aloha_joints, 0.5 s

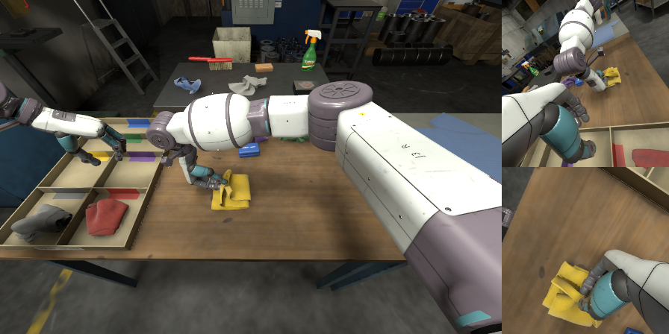R joints 106 0 -103 81 82 -100 -2, 592 106 854, -8 -87 -49, 4 48 -87, 1, tips 22 48 152, 30 70 154, 6 69 153. L joints 95 86 -74 109 115 -60 -50, 585 432 994, 0 0 -100, -42 91 0, 40, tips 21 -28 153, 30 -88 154, 6 -88 155. Torso joints 457. Base. Head 0 50. Camera 205 0 1410, 64 0 -77, 0 -100 0
[1.654, 1.498, -1.285, 1.903, 2.007, -1.048, -0.879, 0.33, 0.021, -0.028, 0.153, 0.030, -0.088, 0.154, 0.006, -0.088, 0.155, 1.851, 0.006, -1.791, 1.420, 1.424, -1.747, -0.034, 0.01, 0.022, 0.048, 0.152, 0.030, 0.070, 0.154, 0.006, 0.069, 0.153, 0.457, 0.000, 0.000, 0.000, 0.001, 0.879]

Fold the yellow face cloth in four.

[1.654, 1.498, -1.285, 1.903, 2.007, -1.048, -0.878, 0.34, 0.021, -0.028, 0.153, 0.030, -0.088, 0.154, 0.006, -0.088, 0.155, 1.852, 0.011, -1.789, 1.437, 1.413, -1.736, -0.036, 0.00, 0.024, 0.067, 0.145, 0.030, 0.057, 0.150, 0.006, 0.065, 0.152, 0.457, 0.000, 0.000, 0.000, -0.001, 0.878]
